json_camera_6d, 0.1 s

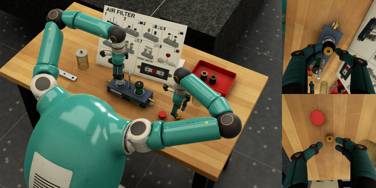R 167 77 1811, 0 64 77, 50 -67 55, 33, tips 0 -25 145, 12 25 147, -12 24 147. L -98 -98 1866, 0 64 77, 15 -76 63, 32, tips 0 25 145, 12 -24 147, -12 -24 146. Base. Camera 2337, 0 -64 -77
{"right": {"position": [0.167, 0.077, 1.811], "rotation": [-0.867, -0.383, 0.319, 0.499, -0.667, 0.554], "gripper": 0.033, "thumb": [0.000, -0.025, 0.145], "index": [0.012, 0.025, 0.147], "middle": [-0.012, 0.024, 0.147]}, "left": {"position": [-0.098, -0.098, 1.866], "rotation": [-0.989, -0.112, 0.097, 0.148, -0.760, 0.633], "gripper": 0.032, "thumb": [0.000, 0.025, 0.145], "index": [0.012, -0.024, 0.147], "middle": [-0.012, -0.024, 0.146]}, "base": [0.000, 0.000, 0.000]}

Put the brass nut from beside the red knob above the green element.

{"right": {"position": [0.167, 0.077, 1.810], "rotation": [-0.867, -0.383, 0.319, 0.499, -0.667, 0.554], "gripper": 0.032, "thumb": [0.000, -0.025, 0.145], "index": [0.012, 0.024, 0.146], "middle": [-0.012, 0.025, 0.146]}, "left": {"position": [-0.099, -0.098, 1.866], "rotation": [-0.936, 0.272, -0.222, -0.351, -0.720, 0.599], "gripper": 0.013, "thumb": [0.000, 0.015, 0.144], "index": [0.012, -0.015, 0.146], "middle": [-0.012, -0.016, 0.146]}, "base": [0.000, 0.000, 0.000]}
